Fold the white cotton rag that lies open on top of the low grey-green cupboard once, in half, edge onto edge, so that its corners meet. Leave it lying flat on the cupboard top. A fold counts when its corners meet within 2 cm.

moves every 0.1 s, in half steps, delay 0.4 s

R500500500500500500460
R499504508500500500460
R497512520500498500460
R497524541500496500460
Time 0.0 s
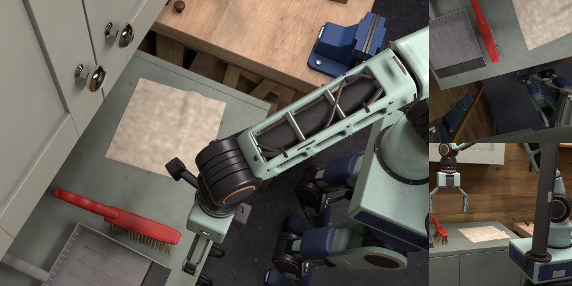C563 R522701303500600500538500592138e596597336

R496536562500494500460
R493546578500494500460
R492554586500492500460
R492560586500492500460
R492566586500492500466
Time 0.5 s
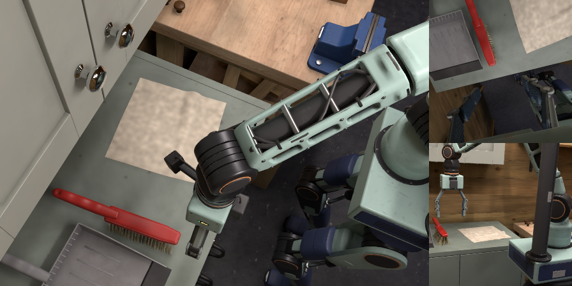C563 R522707311500600500536500593091e595597338

R493566578502494501500
R495564570502494501500
R497550554
R498536537499496502500
R499520521
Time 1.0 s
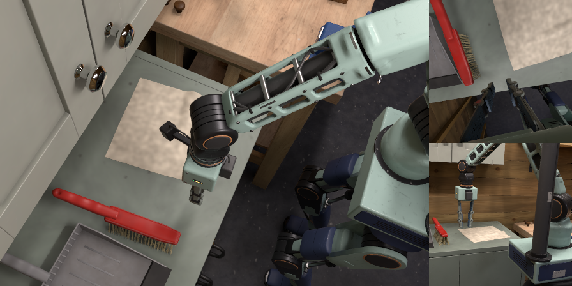C563 R520723334501600500529500596028e588600345

hold
hold
hold
hold
R501510504
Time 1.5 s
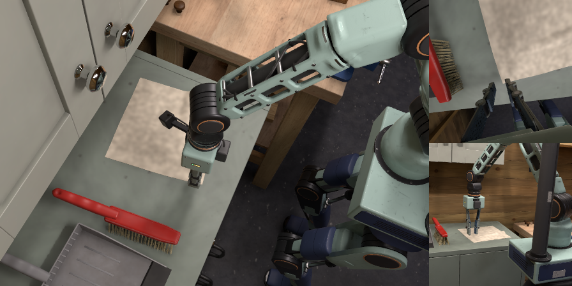C563 R519732343500600499526501596028e584603348

R501522509
R504534514
R505542516503500499500
R504536514
R503526511
R502514507
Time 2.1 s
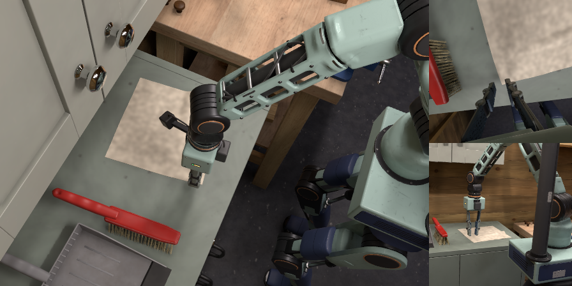C563 R519735344500600500526500596028e582604348

hold
hold
R500500500500498500500
R500504500
R498508499499498502500
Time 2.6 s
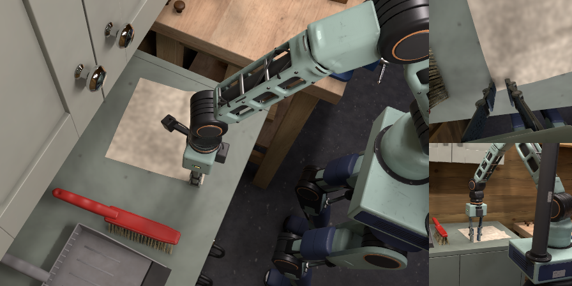C563 R520742347500600501526499596028e579607349

R500500500500500500500
R500500500
R498502499500500500500
R500500500
hold
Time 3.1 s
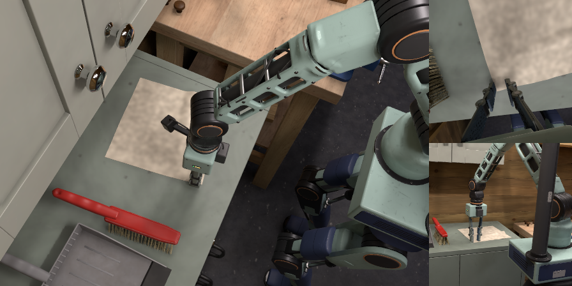C563 R520742347500600500525500597028e579607349

hold
R500504500
R500506500497500501490
R501506504497500501490
R502506507500500500490
R504506508501500498491
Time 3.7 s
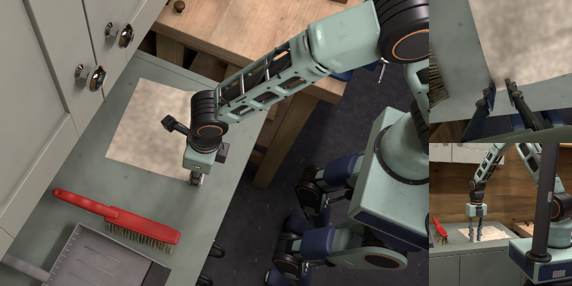C563 R520742347500600501525499597028e579607349

R503506509500500500492
R503506509500500500495
R504504508
R503502505
hold
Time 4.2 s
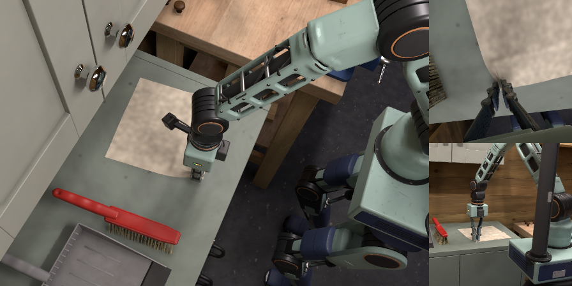C563 R520743349500600500525500597004e579607350

R501500503
R502496501
R501488503496500501500
R502478507491500503500
R506460519486500504500
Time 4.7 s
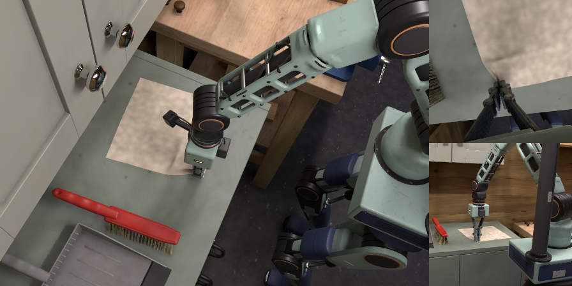C563 R521743350500600500526500597003e579606351

R508444532482500504500
R513442551477500505500
R518452567475500506500
R518468572473500506500
R515480568475500506500
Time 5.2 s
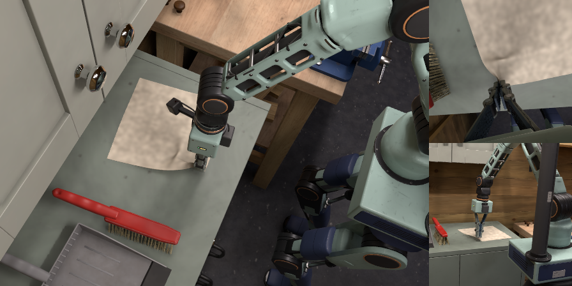C563 R522734354497599491525510596003e586602358

R511492554482500504500
R509498537486500504500
R505500516
hold
R500500500
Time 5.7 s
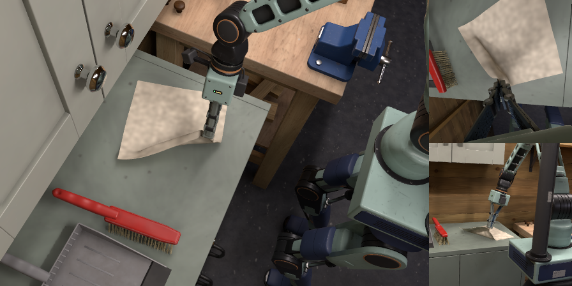C563 R526726371491595469524532592002e594600374

hold
hold
R504502508498498499500
R507502517496496501500
R510504533491496501500
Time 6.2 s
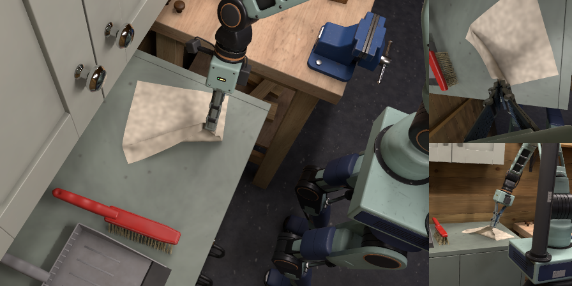C563 R527726374490594466524535591002e594600376

R514506545489494503500
R518512559485492501500
R522518566482490502500
R522528566484490503500
R521538564484492503500
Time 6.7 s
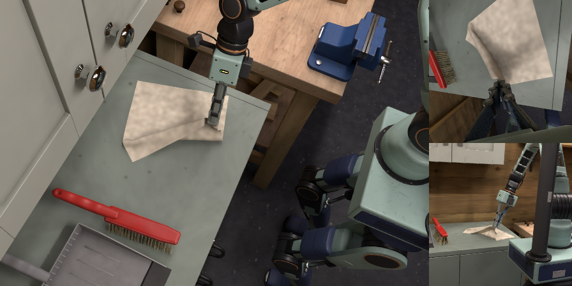C563 R529727380491592461520540589002e594602382

R517542550487492502500
R513540538489494501500
R509530524493496502500
R507522517496498501500
R504512508
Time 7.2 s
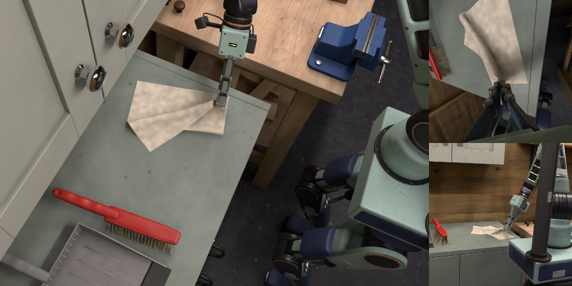C563 R534735397493584447512554583002e591614399

hold
hold
hold
R500500500500498500510
hold
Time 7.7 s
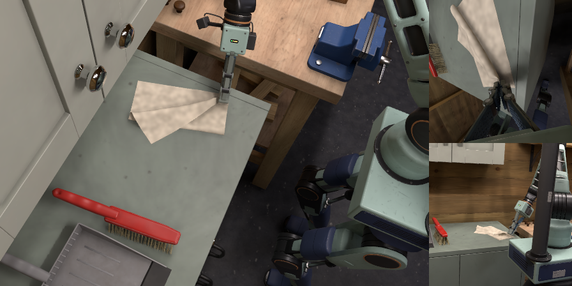C563 R536740401494582443510557581002e589619405

hold
hold
R499498502500500500515
R499490508
R501478515
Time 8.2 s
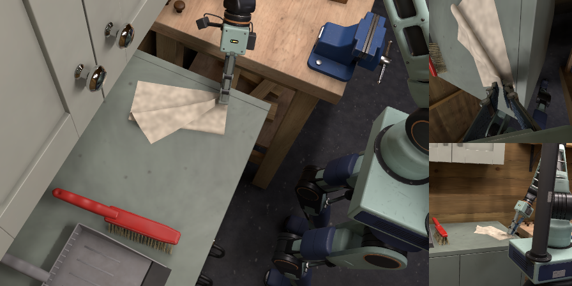C563 R536740401494582443509557582013e589619405

R499466515505496504500
R494460511511490506500
R484462499518486508500
R470470483521480511500
R460480468523478512500
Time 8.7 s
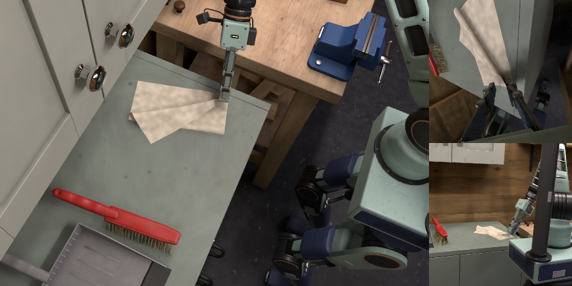C563 R536735403494583444508556582028e591617404

R453488459525478513500
R446492448525478513500
R443496445525478513500
R440500446524480510500
R438504445524478510500
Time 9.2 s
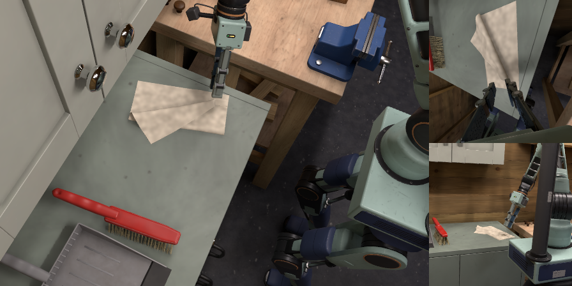C563 R527728398493592461487538592028e591608392

R437506449524478510500
R438508452525476508500
R440510459525476508500
R443512462525476508500
R448510468523480508500
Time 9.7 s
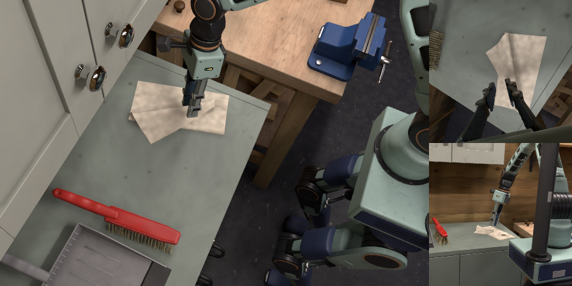C563 R511729383490598481465515593028e585607379

R454510474521482507500
R466508482515486505500
R479504489511490504500
R491502497
R497502497502498501500
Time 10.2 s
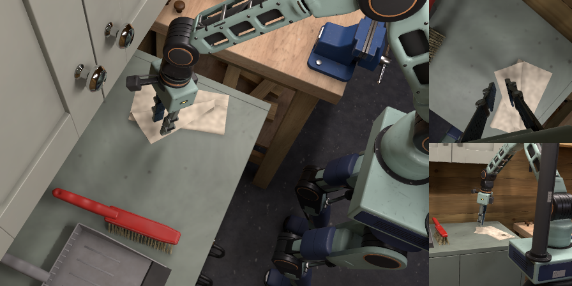C563 R496732373486599500446493584028e576610367

hold
hold
R502506501499500497500
R501516503496502492500
R501528504496502486500
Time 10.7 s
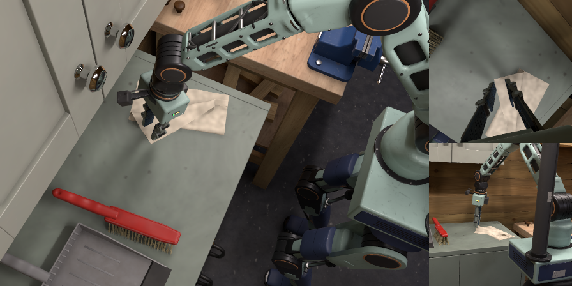C563 R493732372485599504443488581028e574611364

R499532504496502482500
R499532502495502484500
R499526502496502488500
R501522503
R500518500501500498500
R500512500
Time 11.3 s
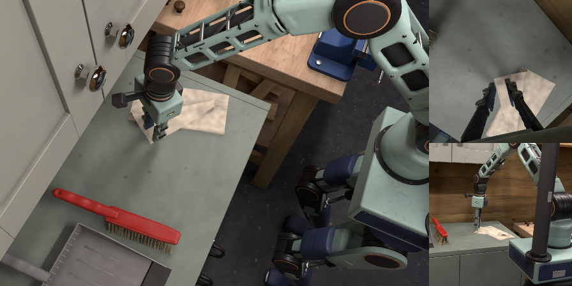C563 R493738372496600501443497582028e567619367

hold
hold
R499508504498500499490
R496508507498500499490
R495508509500500500490
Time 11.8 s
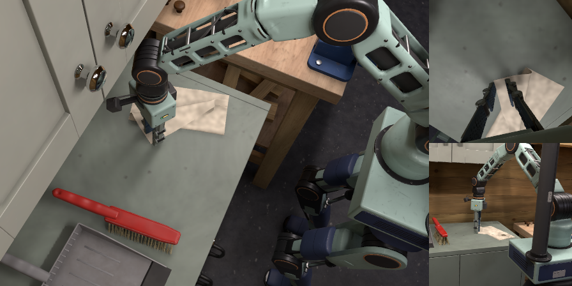C563 R493742373500600500443500582028e565622367

R495508509501500498491
R495508509501500498492
R495506509500500500495
hold
R499504502
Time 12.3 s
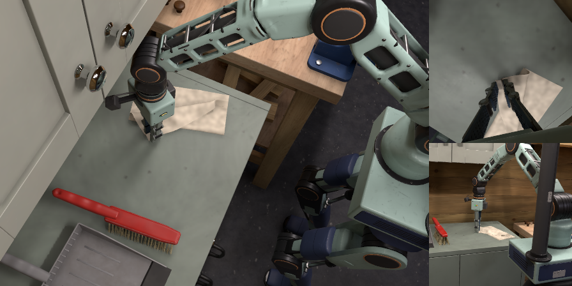C563 R492742374500600500443500582011e564623368

R499500502
R499498502
R501496503499502504500
R501492503497506508500
R503482505496508513500
R501474509494510519500
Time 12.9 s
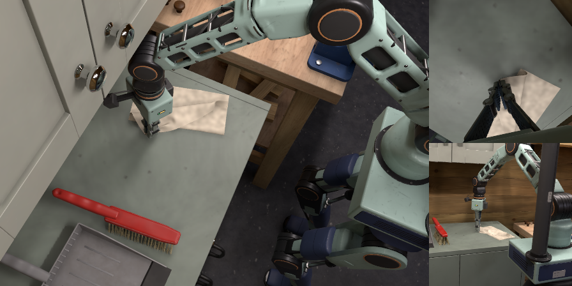C563 R491743375500600500443500582003e564623369

R501468515493514521500
R500466519489516521500
R499468523483518520500
R496474530480520516500
R495480534479518512500
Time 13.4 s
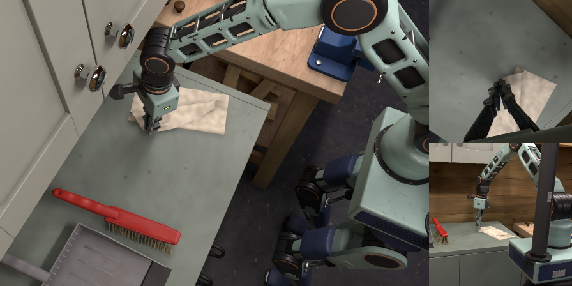C563 R492738377488599497449497586003e571615372

R492486537478518509500
R492490537477518505500
R492494535480514504500
R494498525484510503500
R497500516489508503500
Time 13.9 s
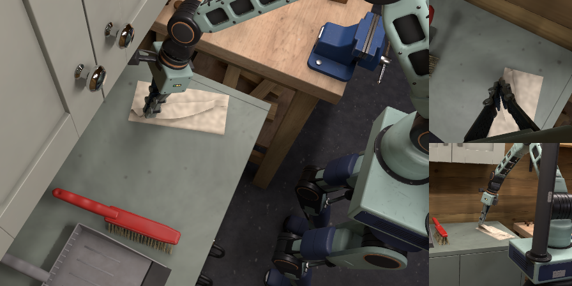C563 R491731384471595485465505594003e580612384

R497502508
hold
R500500500
hold
hold
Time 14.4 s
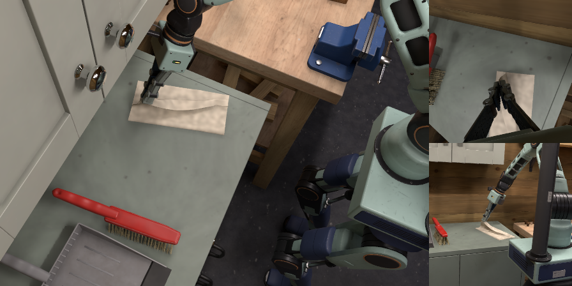C563 R489730392466591474476518595003e582615392

R499500504500502500500
R499500510501506498500
R497504520501512498500
R494506530501518498500
R494516538501524496500
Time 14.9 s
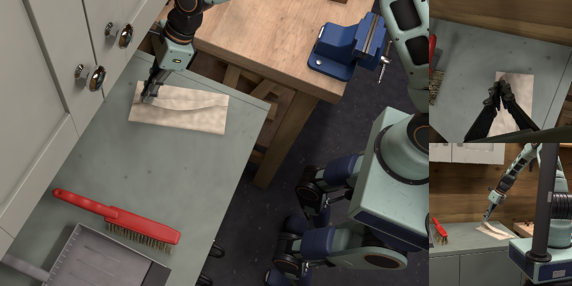C563 R489730392466591474476518595003e582615392

R492526542501526492500
R492534537500524487500
R493532527498518487500
R494526517497512489500
R498518512499508491500
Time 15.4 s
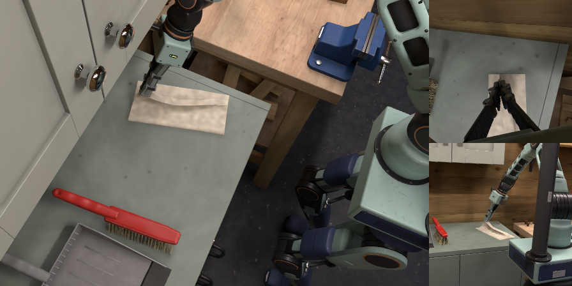C563 R488732399465592480491518598003e579617392

R499510504500504494500
R497502501501502498500
hold
hold
hold
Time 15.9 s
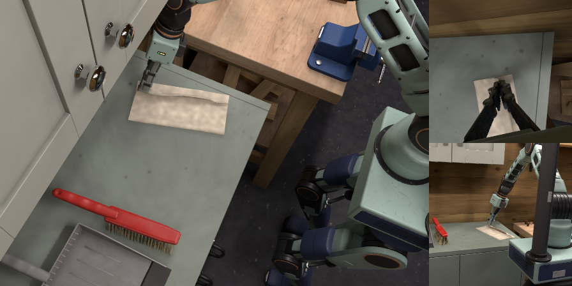C563 R486739405473595483506520598003e573623391

hold
R503500499500500500524
hold
R500500500
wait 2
R497500503504500501500
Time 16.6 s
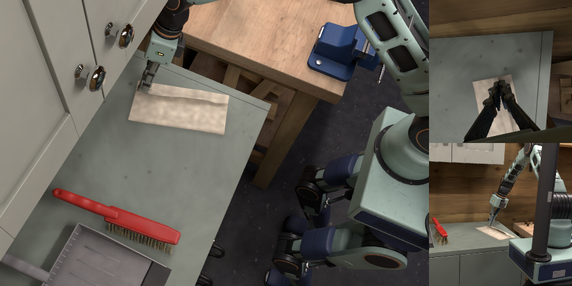C563 R486739405473595483507520598008e573623391

R495500509512502502500
R497500516520506503500
R500502519522506503500
R502504524522506503500
R504506527522506503500
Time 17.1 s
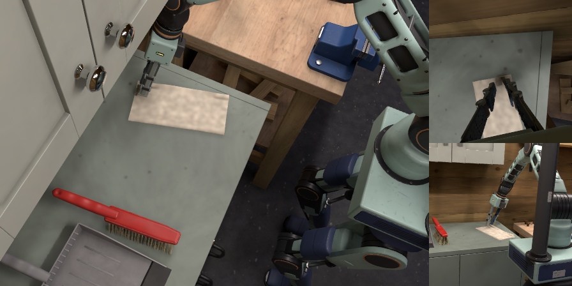C563 R486739406473595485507517598027e572623389

R504508520516504501500
R502512513
R501512509
R501508504500500500500
R503500499
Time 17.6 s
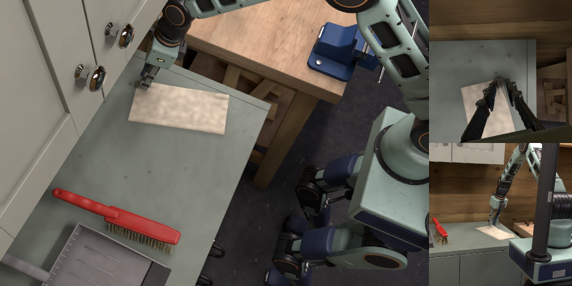C563 R486741411470595505512498599027e571619380

R507488498
R515468492
R530450487
R553452475499498497500
R573468465497498495500
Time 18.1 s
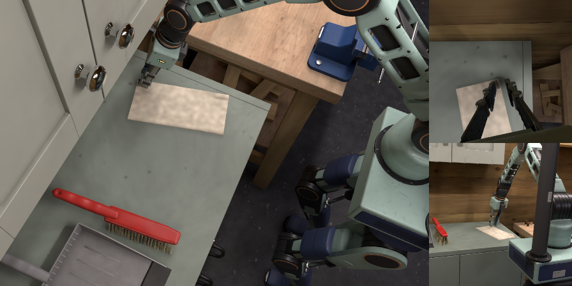C563 R487741413470595507512497599027e571619380

R578482463497498491500
R573490465494498485500
R556496472494500485500
R538498481495500490500
R520498490498500493500
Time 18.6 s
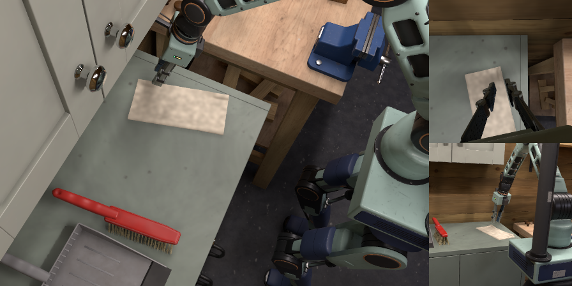C563 R500731407471596506511497599027e583607375

R508500496
hold
hold
R506488500499500497540
R515470499499500496540
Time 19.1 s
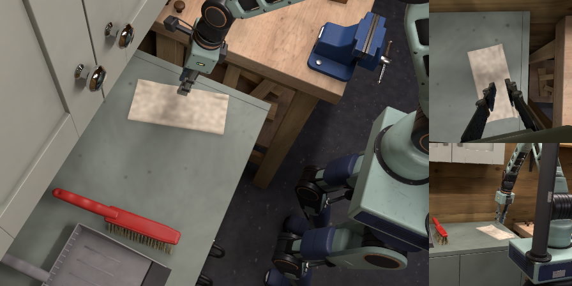C563 R511730401480598503511499599027e586604373

R526444498500500494540
R533428496501500492540
R537418496501500490540
R537420496501500490535
R528440497501502492500
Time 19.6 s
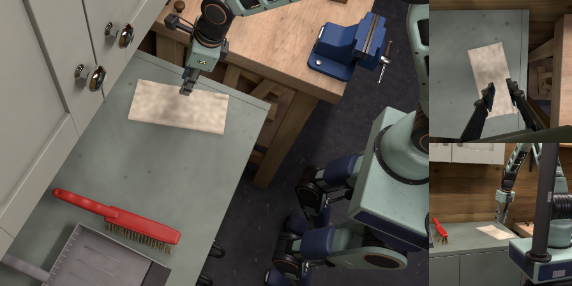C563 R513725401482598503511499599045e590601371

R518462498500502494500
R509482499499500496500
R502494501
hold
hold
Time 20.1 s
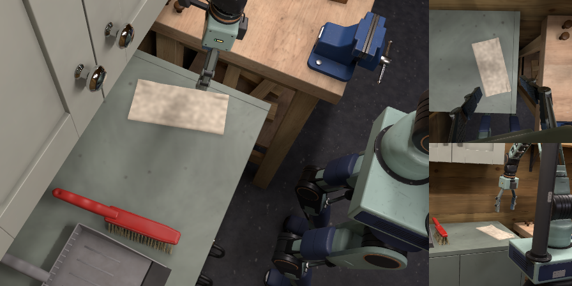C563 R522706400489599504512497599100e601595366

hold
hold
hold
hold
hold
